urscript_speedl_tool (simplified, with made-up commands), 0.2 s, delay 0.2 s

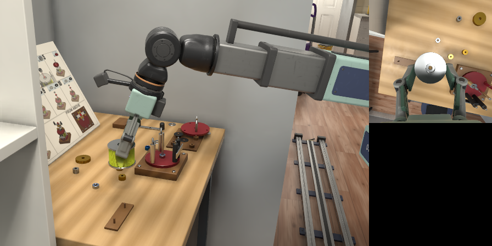R -114 341 728, -34 94 -1, -2 1 100, 58. Base. Camera 466, 2 36 93, 100 -4 0

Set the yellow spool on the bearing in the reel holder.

speedl(in_tool([-0.075, 0.207, -0.094, -0.11, 0.00, 0.36]), a=5)
rq_move(115)
set_base([0.000, 0.000, 0.00])
